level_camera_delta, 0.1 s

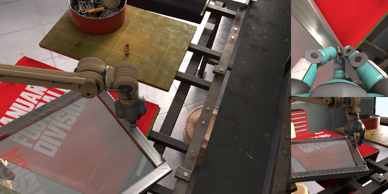R 11 939 579, 11 99 0, 93 -11 -36, 14, tips 0 -18 119, 15 9 123, -15 9 123. Camera 1001, 5 81 58, 100 -6 0

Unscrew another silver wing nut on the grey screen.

R500500501494444501500t500500501i499499499m500500500
